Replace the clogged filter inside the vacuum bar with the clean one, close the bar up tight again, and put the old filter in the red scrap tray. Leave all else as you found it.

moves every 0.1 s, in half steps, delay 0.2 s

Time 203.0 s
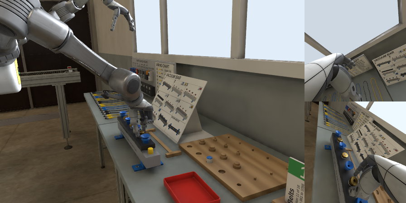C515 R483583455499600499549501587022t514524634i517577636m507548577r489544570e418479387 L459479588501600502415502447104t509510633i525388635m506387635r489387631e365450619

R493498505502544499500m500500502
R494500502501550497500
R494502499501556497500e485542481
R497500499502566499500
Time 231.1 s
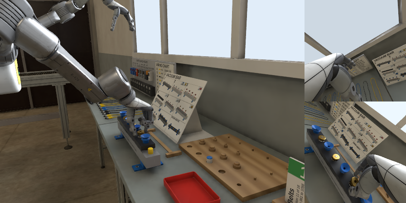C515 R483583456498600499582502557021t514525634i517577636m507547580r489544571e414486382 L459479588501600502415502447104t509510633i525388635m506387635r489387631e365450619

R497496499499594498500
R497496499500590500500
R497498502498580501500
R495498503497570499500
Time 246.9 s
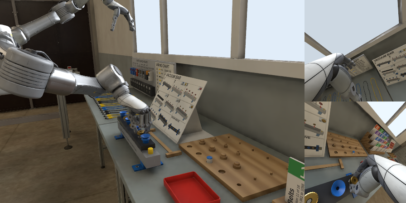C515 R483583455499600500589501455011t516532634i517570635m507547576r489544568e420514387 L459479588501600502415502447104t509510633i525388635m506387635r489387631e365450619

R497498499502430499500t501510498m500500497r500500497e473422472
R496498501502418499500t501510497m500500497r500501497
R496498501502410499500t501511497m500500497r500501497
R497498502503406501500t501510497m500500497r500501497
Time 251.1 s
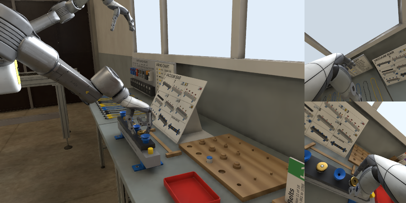C515 R483582456499600501600501503021t514524634i516576636m507547580r489544571e415497382 L459479588501600502415502447104t509510633i525388635m506387635r489387631e365450619

R494500502497568499500
R494500502497552502500
R496498501497534502500
hold
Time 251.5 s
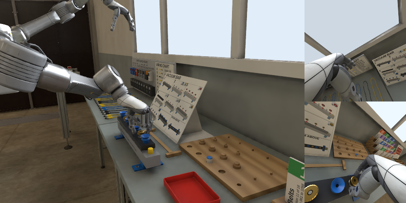C515 R483582456500600502590501456021t514524634i516576636m507547580r489544571e420513387 L459479588501600502415502447104t509510633i525388635m506387635r489387631e365450619

hold
hold
Rt501504500i500495500
Rt501505500i500493500
Rt501505500i500493499
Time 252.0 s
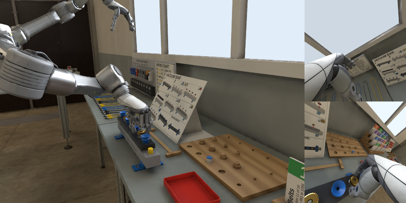C515 R483582456499600501587501450021t514525634i516576636m507547580r489544571e421516388 L459479588501600502415502447104t509510633i525388635m506387635r489387631e365450619

Rt501504500i501492499
Rt501504500i500498499
Rt500501500i500497500
Rt500505499i500493498m500500499r500500499
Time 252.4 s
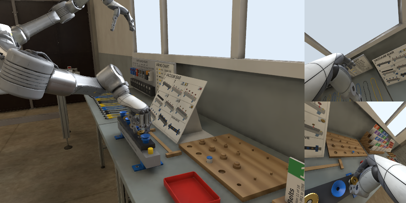C515 R483583455499600501587501450013t515530634i516571636m507547580r489544571e421516388 L459479588501600502415502447104t509510633i525388635m506387635r489387631e365450619

Rt501508498i502488497m500500496r500500497
R497498502500494500500t500510497i502486496
R497496502500482500500t500510497m500500497r500500497
R496496501500464500500t501511497i502486496m500500497r500500497
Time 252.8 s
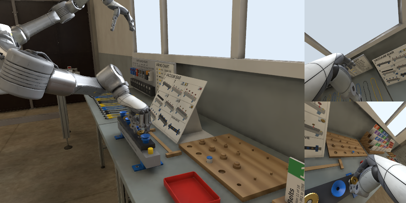C515 R483583456499600500587501451011t515531634i516570636m507547577r489544568e421516388 L459479588501600502415502447104t509510633i525388635m506387635r489387631e365450619

R497496499500446500500t500510497m500500497r500500497
R497496499502430499500t501511497m500500497r500500497e476422473
R497496499502418499500t501511497m500500497r500501497
R497496499502410499500t501512498m500500497r500501497
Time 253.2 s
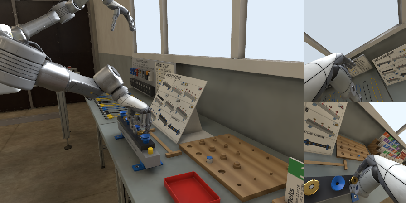C515 R483583456499600500599501484011t515531634i517569635m507547573r489544565e417505383 L459479588501600502415502447104t509510633i525388635m506387635r489387631e365450619

R497496499503406501500t501512498m500500497r500501497
R497498499503410501500t501512497i502488497m500500497r500501498
R497498499503422501500t501512497m500501497
R499498498503434501500t501512497r500502499
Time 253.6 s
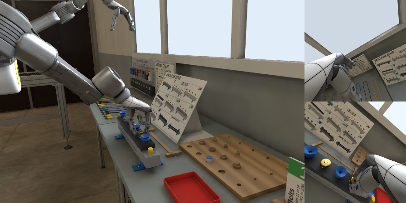C515 R483583456499600499589502546012t515530634i517569635m507548570r489545561e414487382 L459479588501600502415502447104t509510633i525388635m506387635r489387631e365450619

R499496498502442499500t501512497
R499496498502450499500
R501498497500458500500
R500498500500460500500
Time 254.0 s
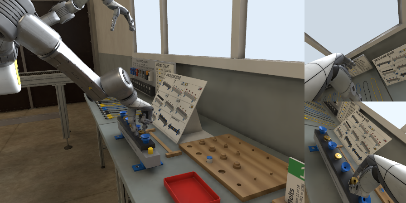C515 R483583455499600499562501579012t515530634i517568636m507549568r489547560e417479386 L459479588501600502415502447104t509510633i525388635m506387635r489387631e365450619

R498498501500460500500
R497496502500464500500
R497496502498478501500
R497496502499490503500
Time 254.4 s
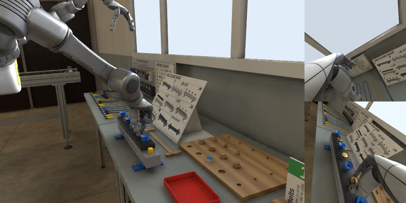C515 R483583455500600500539500592012t515530634i517568636m507549568r489547560e419480387 L459479588501600502415502447104t509510633i525388635m506387635r489387631e365450619

hold
R497496502500500500500
Rt502511497i501491497
Rt502507498i500495498r500499500
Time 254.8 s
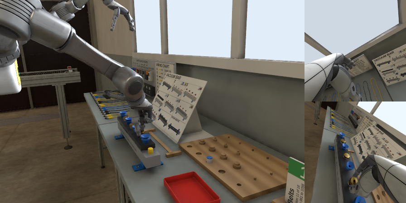C515 R483583455500600500535501594012t515530634i517568636m507549568r489547560e420481387 L459479588501600502415502447104t509510633i525388635m506387635r489387631e365450619

Rt501504499i500497499m500500501r500499501
Rt500502500i500499500r500500501
Rt500501500i501500500m500500499r500501500
Rt500501500m500500499
